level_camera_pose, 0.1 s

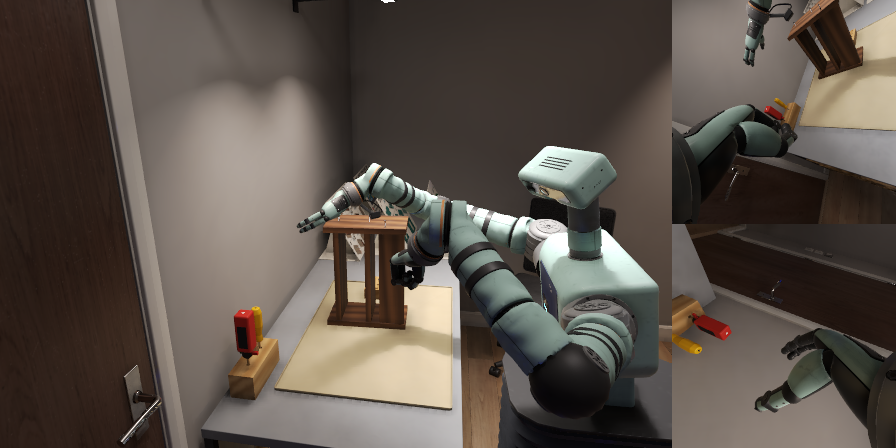R -79 377 1186, -76 52 40, -47 0 -88, 69, tips 13 -1 105, 18 80 106, 4 80 105. L 117 416 838, -3 100 4, 61 6 -79, 0, tips 29 -54 86, 17 -35 53, 5 -33 53. Base. Camera 821, -1 31 95, 100 4 0
R480594547424552540453500412069t500500500i500500500m500500500 L529604460497600504561506421000t500500500i500500500m500500500 B500500500

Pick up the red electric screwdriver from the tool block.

R481594547424552540453499412069 L529604460496600504561505421000i501500501 B501552500
